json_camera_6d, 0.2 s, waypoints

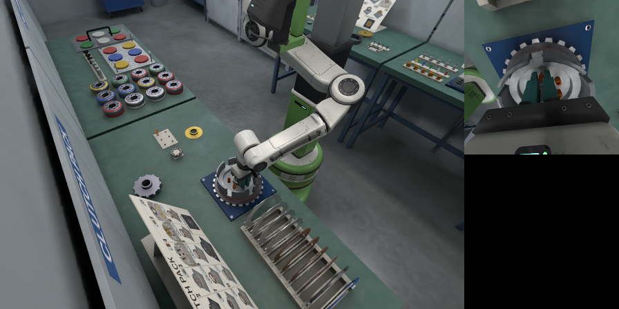R 47 115 954, -1 66 75, -82 42 -38, 12. Base. Camera 1721, 1 -66 -75
{"arm": {"position": [0.047, 0.115, 0.954], "rotation": [0.571, 0.622, -0.536, -0.821, 0.422, -0.384], "gripper": 0.012}, "base": [0.000, 0.000, 0.000]}

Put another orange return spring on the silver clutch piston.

{"arm": {"position": [0.047, 0.118, 0.957], "rotation": [0.572, 0.622, -0.535, -0.820, 0.422, -0.386], "gripper": 0.000}, "base": [0.000, 0.000, 0.000]}
